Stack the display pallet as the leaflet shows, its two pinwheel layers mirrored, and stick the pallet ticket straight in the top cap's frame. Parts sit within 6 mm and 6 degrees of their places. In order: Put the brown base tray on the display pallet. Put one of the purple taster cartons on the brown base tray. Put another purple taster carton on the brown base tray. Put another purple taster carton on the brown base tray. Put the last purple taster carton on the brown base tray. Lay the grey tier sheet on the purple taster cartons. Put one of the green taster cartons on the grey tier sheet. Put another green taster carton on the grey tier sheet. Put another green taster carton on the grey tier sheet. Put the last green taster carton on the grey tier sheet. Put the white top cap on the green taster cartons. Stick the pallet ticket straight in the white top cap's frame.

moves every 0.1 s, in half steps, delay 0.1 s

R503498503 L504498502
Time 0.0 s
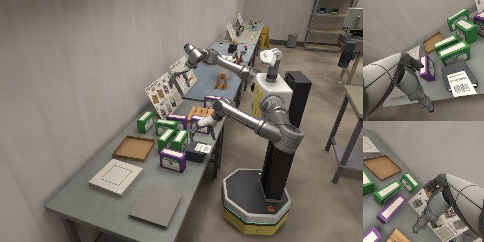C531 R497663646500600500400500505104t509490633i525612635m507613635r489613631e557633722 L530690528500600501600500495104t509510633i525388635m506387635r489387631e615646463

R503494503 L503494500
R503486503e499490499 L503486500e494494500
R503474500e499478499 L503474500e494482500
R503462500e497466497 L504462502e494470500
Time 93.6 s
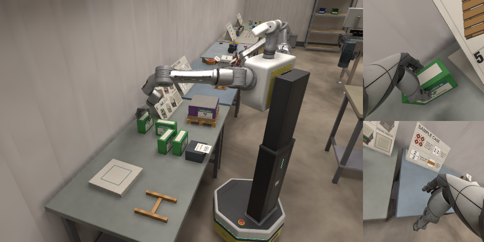C531 R610696742500600500434500575096t509494634i524603637m507608635r489608632e691585724 L433721633500600500593500464052t513483634i525415635m507415635r489415631e478613561

L503414500t504461489i498524495m499515497r500506499
L507380502t504461489
L504362502t504461489i498523495e508432471
L503356500t504460488r500506499e511434471
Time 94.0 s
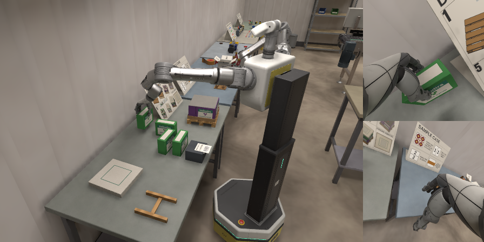C531 R610696741500600500434500575096t509494634i524603637m507608635r489608632e691585724 L433701633500600500594500465051t513484634i525417636m506417636r489416631e479602554

L504356496t504460488m500513496e512438469
L510358496499496499500t504460488e515444469
L525360506501490499500t504460488e515446483
L546368520501484499500t503460488e514450503
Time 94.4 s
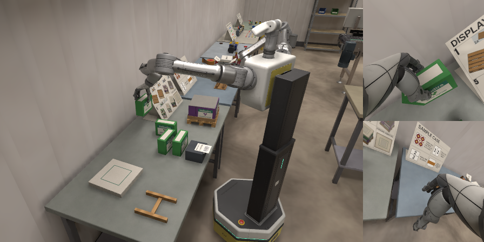C531 R610696742500600500434500575096t509494634i524603637m507608635r489608632e691585724 L434677633500600500594500467051t513484634i525417636m506416636r489416631e482589547

L574382532500474500500t503460488e511450526
L599404538499464499500t503460488e508454550
L616432547499458499500t503460488e508460578
L621454556497454500500t503460488e508468602
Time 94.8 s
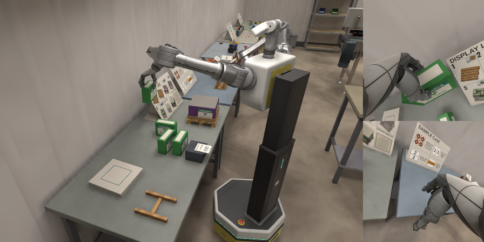C531 R610696741500600500434500575096t509494634i524603637m507608635r489608632e691585724 L449657639500600501599500487051t513484634i525417636m507416636r489416631e484580553

L623474560497452500500t503460488e510476625
L624486562497452500500t503460488e516482633
L626492557499452499500t503460488e523490638
L629492555499450499500t503460488e531498635
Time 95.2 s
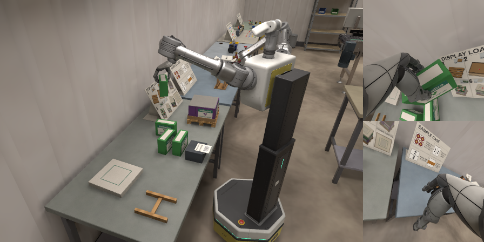C531 R610697742500600500434500575096t509494634i524603637m507608635r489608632e691585724 L477653653500600500597500524051t513484634i525417636m507416636r489416631e487576577

L631490552500450500500t503460488e540502633
L636490551500452500500t503460488e557490633
L632488549499452499500t503460488e575472630
L627488548499450499500t503460488e588466623
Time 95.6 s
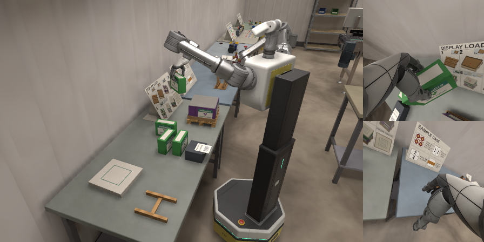C531 R610696742500600500434500575096t509494634i524603637m507608635r489608632e691585724 L503653664500600500583500556051t513484634i525417636m507416636r489416631e498573603

L627488550499450499500t503460488m500514496e591478612
L630486551500452500500t503460488e599484605
L630490551500452500500t503460488e593500596
L627494550501452499500t503460488e582520587
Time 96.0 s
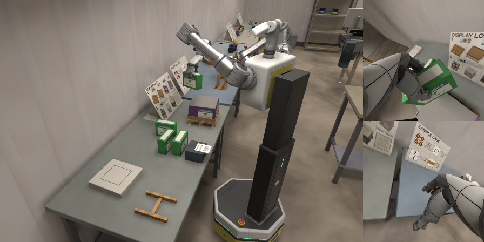C531 R610697742500600500434500575096t509494634i524603637m507608635r489608632e691585724 L529652675499600499558501581051t513484634i525417636m507416636r489416631e516569624

L623502549501452499500t503460488e571540581
L613516544501454499500t503460488e564550571
L587544531501464499500t503460489e549558561
L559568519500476497500t503460488e531566548
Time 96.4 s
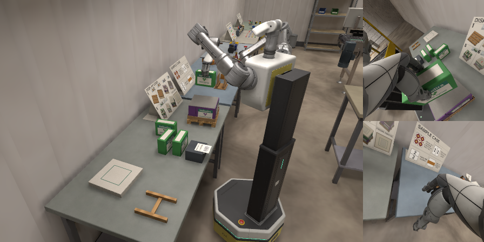C531 R610697742500600500434500575096t509494634i524603637m507608635r489608632e691585724 L551657685499600499531501595051t513484634i525417636m507417636r489416631e529577638

L528568506500488497500t503460488e516558532
L511552500501494499500t503460488e508542520
L502526496t503460488e504524510
Lt503460488e503510506
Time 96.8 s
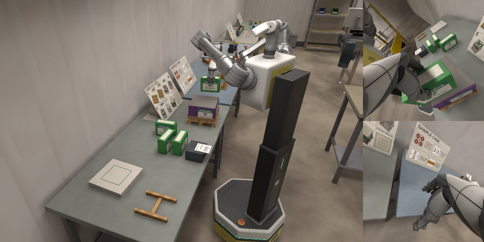C531 R610697742500600500434500575096t509494634i524603637m507608635r489608632e691585724 L555669687500600499525501597051t513484634i525417636m507417636r489416631e531586642

Lt503460488
Lt503460488
L502494496t503460488
Lt503460488
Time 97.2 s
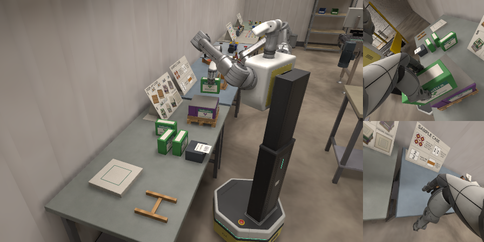C531 R610697742500600500434500575096t509494634i524603637m507608635r489608632e691585724 L555669687500600499525501597051t513484634i525417636m507417636r489416631e531586642

Lt503460488
L499492493t503460488
L499492493t503460488
Lt503460488
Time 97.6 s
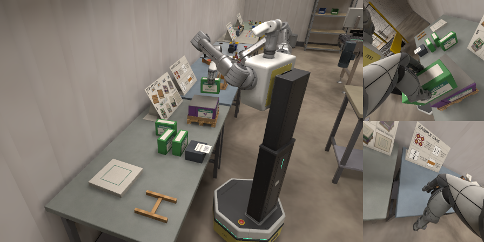C531 R610697742500600500434500575096t509494634i524603637m507608635r489608632e691585724 L555669687500600499525501597051t513484634i525417636m507416636r489416631e530586642

Lt503460488
Lt503460488
L502500496501500501500t503460488
L503514497501500504500t503460488
L503526497503500506500t503460488
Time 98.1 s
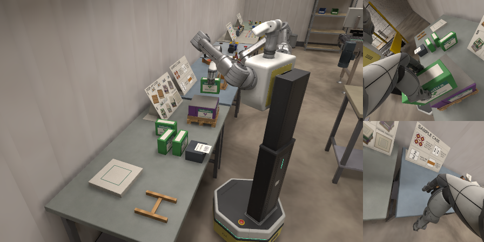C531 R610697742500600500434500575096t509494634i524603637m507608635r489608632e691585724 L555670687499600500525501597051t513484634i525417636m507416636r489416631e531587643

L502536496t503460488
L499534496t503460488
L500528497t503460488
L500518497t503460488
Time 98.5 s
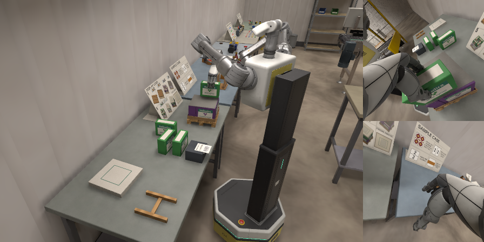C531 R610697742500600500434500575096t509494634i524603637m507608635r489608632e691585724 L555679687497600500525500597051t513484634i525417636m507417636r489416631e531592644

L502512496t503460488m499514495
L502504496t503460488
Lt503460488
Lt503460489
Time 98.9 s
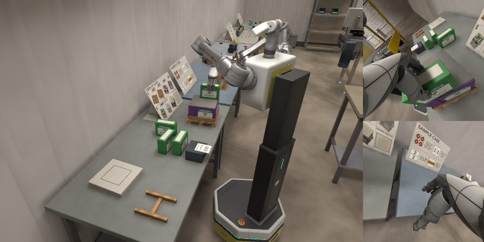C531 R610696742500600500434500575096t509494634i524603637m507608635r489608632e691585724 L555682687497600501525500597051t513484634i525417636m506416635r489416631e532593645

Lt502460489
Lt502460489
L500502497t501479496i499511498m500507498r500503500
Lt500501500i500501500m500501500r500501500
L500500497i500499500m500499500r500499500
hold
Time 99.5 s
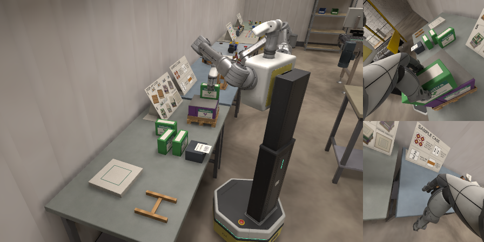C531 R610696742500600500434500575096t509494634i524603637m507608635r489608632e691585724 L555682687497600501525500597054t513486634i525416636m507415635r489415631e532593645

L502500496t500499500i500499500m500499500r500499500
Lt500501500m500499500r500499500
L500488497t499504500i500496500m500495500r500495500
L499470496t499508499i500491500m500492500r500492500
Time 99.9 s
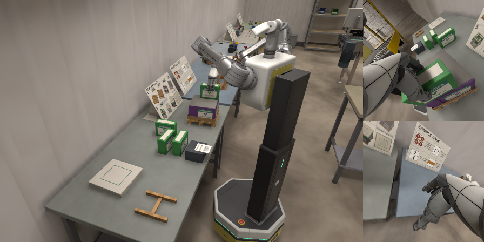C531 R610697742500600500434500575096t509494634i524603637m507608635r489608632e691585724 L555682687497600500525500597056t512486634i525414636m507414635r489414631e532593645

L496444490500498500500i500490500m500491500r500491500
L495422480500494500500t500503500i500495500m500495500r500495500e493448481
L483430456500484500500i500500499m500499500r500499500
L467464421500472500500t500498501i500502500m500502500
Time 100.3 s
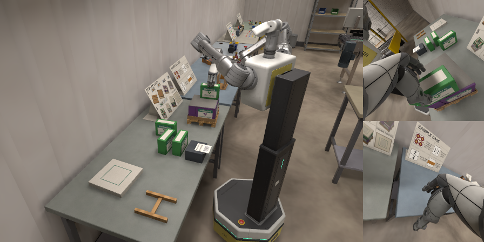C531 R610697742500600500434500575096t509494634i524603637m507608635r489608632e691585724 L554668683497600501520500598072t511493634i525406636m507405635r489405631e528583640

L452502397499464499500
L444524385499460499500t500499500m500501500
L444536385499460499500
L444542385497460497500e416510420
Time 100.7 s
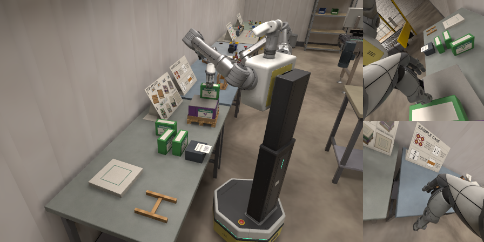C531 R610696742500600500434500575096t509494634i524603637m507608635r489608632e691585724 L543672662497600501494499600069t512491634i525407636m507407635r489406632e510580624

L444544385497460497500
L441544385499460499500
L441542385499460499500
L441540385499460499500
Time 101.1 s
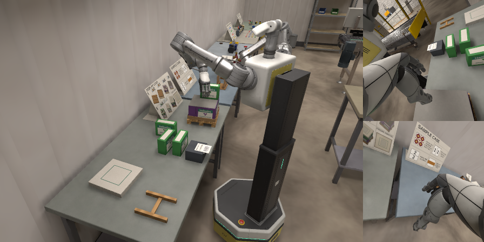C531 R610697742500600500434500575096t509494634i524603637m507608635r489608632e691585724 L533680642497600500469499595069t512492634i525407636m507407635r489406632e494583604

L441540388499460499500e444518388
L441542391499460499500e454518387
L444542391499460499500e456534374
L445540389499460499500e463542362
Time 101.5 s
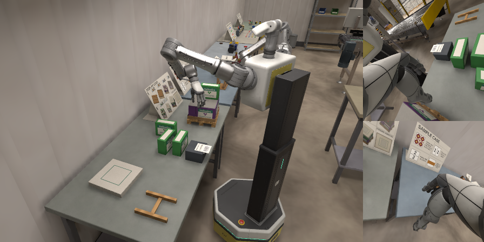C531 R610697742500600500434500575096t509494634i524603637m507608635r489608632e691585724 L520689616499600499441500580069t512492634i525407636m507407635r489406632e483587579

L447542388500460500500e473546355
L448546387500462500500e487544358
L448544387500462500500e500530368
L449542391500462500500e511528372
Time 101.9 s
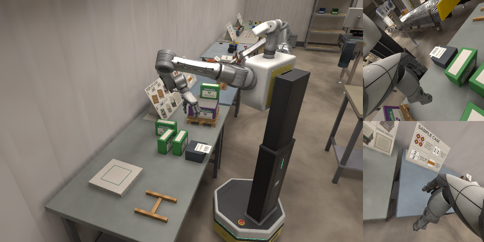C531 R610696741500600500434500575096t509494634i524603637m507608635r489608632e691585724 L509699593499600499421500561069t512492634i525407636m507407635r489406632e480595548

L451536398500462500500e519522383
L456534401500466500500
L464526418500472500500
L473518440500480500500
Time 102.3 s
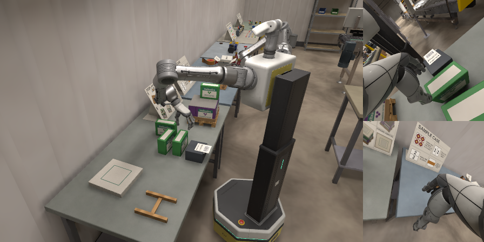C531 R610696741500600500434500575096t509494634i524603637m507608635r489608632e690585724 L500705575500600500409500541069t512492634i525407636m507407635r489406632e485598527

L483508467499488501500
L493502487
hold
L503498500500500500500
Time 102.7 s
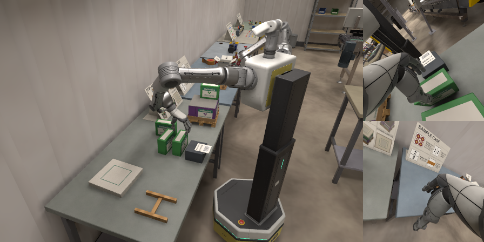C531 R610696742500600500434500575096t509494634i524603637m507608635r489608632e690585725 L497707569500600499406500534069t512492634i525407636m507407635r489406632e487598523

hold
hold
hold
hold
L503498503
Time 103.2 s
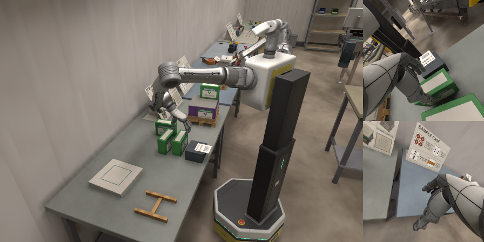C531 R610696741500600500434500575096t509494634i524603637m507608635r489608632e690585724 L497707569500600499406500534069t512492634i525407636m507407635r489406632e487598523

hold
hold
hold
L501516499
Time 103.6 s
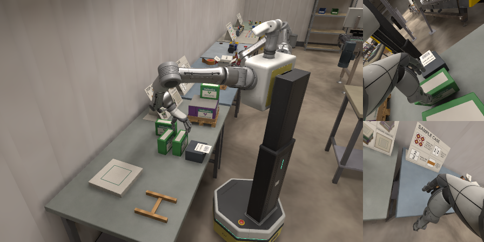C531 R610696742500600500434500575096t509494634i524603637m507608635r489608632e690585724 L497707569500600499406500534069t512492634i525407636m507407635r489406632e487598524

L499536499501498501500
L500550500
L500552500
L501546499
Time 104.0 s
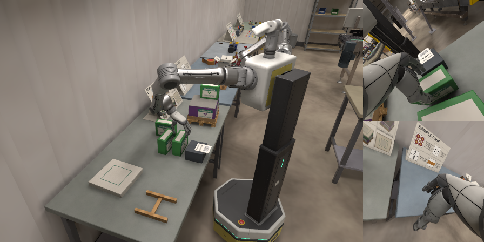C531 R610696742500600500434500575096t509494634i524603637m507608635r489608632e690585724 L497715569500600499406500533069t512492634i525407636m507407635r489406632e484603528

L501536499
L503520497
hold
hold
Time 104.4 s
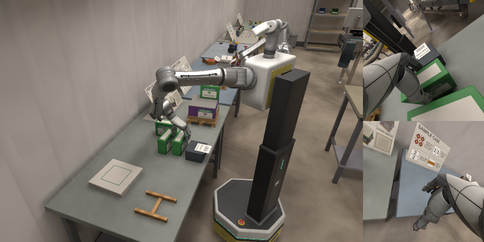C531 R610696742500600500434500575096t509494634i524603637m507608635r489608632e690585724 L497722569500600500406500533068t512491634i525407636m507407635r489406632e483606529

hold
L500498497t500497500i500503500m500504500r500503500
L502496496t501494500i500506500m500507500r500507500
L502496496t501491500i500509500m500510500r500510500
L502496496t502489500i500510500m500511500r500511500
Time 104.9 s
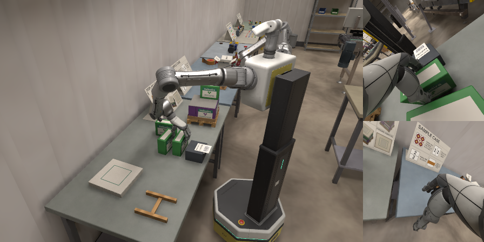C531 R610696742500600500434500575096t509494634i524603637m507608635r489608632e690585724 L497721569500600500406500533055t513485634i525413636m507414636r489413632e483606529

Lt502490500i500511500m500500499r500511500
Lt500495499i500503499m500502499r500501500
Lt501479496i499509498m500505498r500503499
L501494499t503465491i498517496m500510498r500506498
L503478497t503462490i498521496m500511498r500506499e503484500
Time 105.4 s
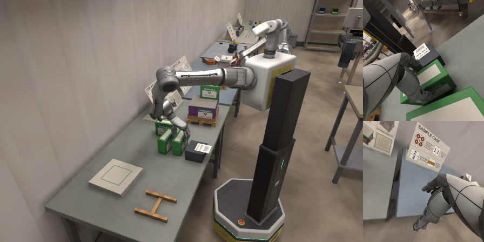C531 R610696742500600500434500575096t509494634i524603637m507608635r489608632e690585724 L497721569500600500406500533052t513483634i525415635m507415635r489415632e483606529

L506454497t504461488i499523495m500513497
L511420506t504461488m500514497
L521392516t504461488r500506499
L534388539t503461488
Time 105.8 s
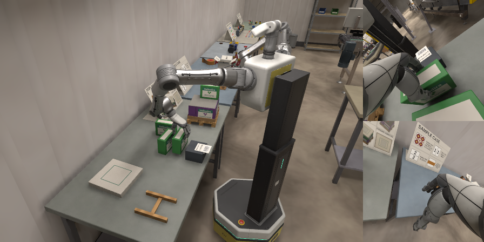C531 R610696741500600500434500575096t509494634i524603637m507608635r489608632e691585724 L498708570499600500406499533051t513482634i525416635m507415635r489415632e487598523

L548400559500498500500t503461488
L557416581t503461488
L564430594499498499500t503461488e480484560
L571438595499498499500t503461488e477486574
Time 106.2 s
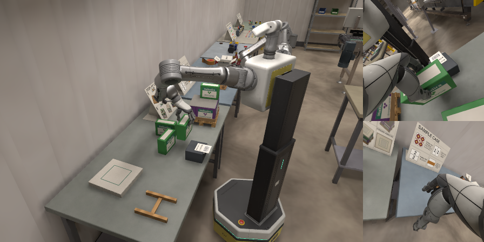C531 R610696741500600500434500575096t509494634i524603637m507608635r489608632e691585724 L509691585499600499405499532051t513482634i525416635m507415635r489415632e486593528

L574438593501496499500t504461488m499513497e481486576
L572436591t504461488e485484577
L569434591501496499500t504461488e486482584
L568436590501496499500t504461488e490482589
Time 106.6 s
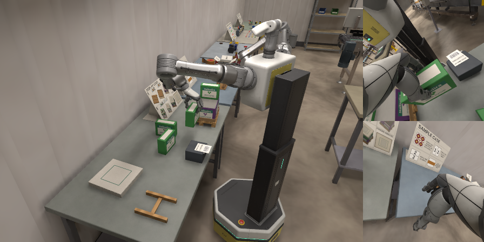C531 R610696742500600500434500575096t509494634i524603637m507608635r489608632e691585724 L521681602499600499405499531051t513482634i525416635m507415635r489415632e482590544

L568440590t504461488e494480593
L568442593503496497500t503461489e501480598
L569442594t503461489e507478601
L569442591503496500500t503461488e513478601
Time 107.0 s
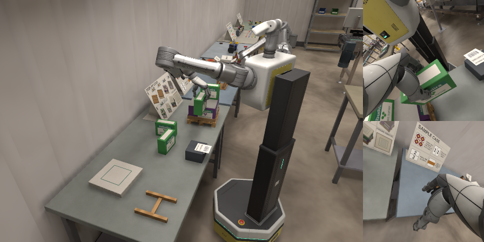C531 R610697742500600500434500575096t509494634i524603637m507608635r489608632e690585724 L536669623500600499404500528051t513483634i525416635m507415635r489415632e482585563

L569440591t504461488e520476600
L568440593503496500500t503461488e525476600
L568440593t503461488e531478600
L567444588503496497500t503461488e534478592
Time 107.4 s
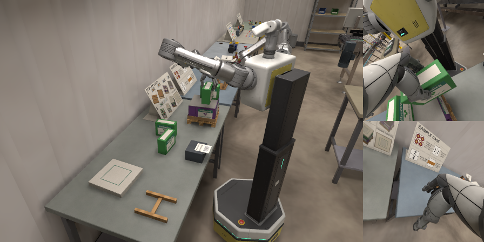C531 R610696742500600500434500575096t509494634i524603637m507608635r489608632e691585724 L550658642499600498404499526051t513483634i525416635m507415635r489415632e487580584

L563450578t503461488e536482582
L548458557t503461488e529486560
L533468538503498500500t503461488e521490540
L515480516t503461488e511496520
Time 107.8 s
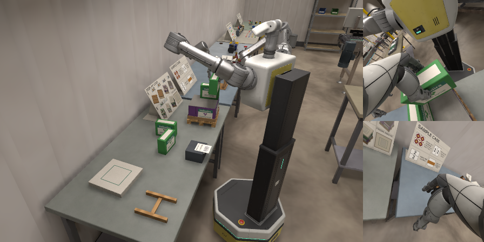C531 R610697742500600500434500575096t509494634i524603637m507608635r489608632e691585724 L559651654499600498403500525051t513483634i525416635m507415635r489415632e493576597

Lt503461488e504500507
Lt503461488
L500494497t503461488
Lt503461488
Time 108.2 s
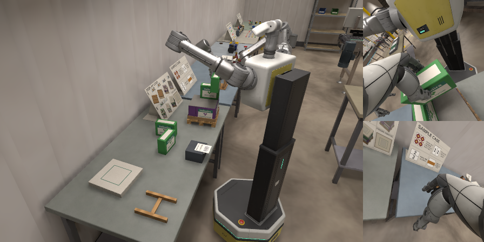C531 R610697742500600500434500575096t509494634i524603637m507608635r489608632e691585724 L560650656499600499403499525051t513483634i525416635m507415635r489415632e493576598

Lt503461488
L500502497t503461488
L497518494503500500500t503461488
L497540494t503461488
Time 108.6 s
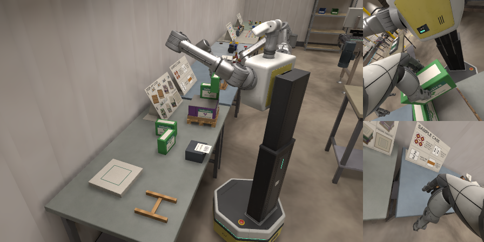C531 R610697742500600500434500575096t509494634i524603637m507608635r489608632e691585724 L561652656499600499403499525051t513483634i525416635m507415635r489415632e493577598

L499564493501498499500t503461488
L500572497501498499500t503461488
L496566504t503461488
L493556507t503461488
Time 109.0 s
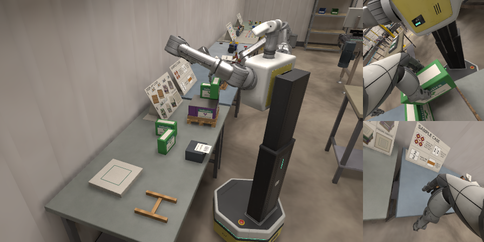C531 R610697742500600500434500575096t509494634i524603637m507608635r489608632e691585724 L560667657500600500403500524051t513483634i525416635m507415635r489415632e491586601

L491552505t503461488e499534520
L493546501t503461488e501530518
L497538500t503461488e502526514
L500528497t503461488r501506499
